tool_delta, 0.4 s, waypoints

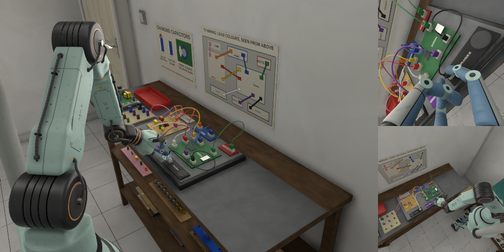R -132 673 1013, 62 68 39, -58 73 -36, 28, tips 0 28 101, 17 9 147, -16 10 147. Base. Camera 758, -4 49 87, 100 8 0

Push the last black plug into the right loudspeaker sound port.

R536503462496502497501t500501501i499500500m501499500 B500500500
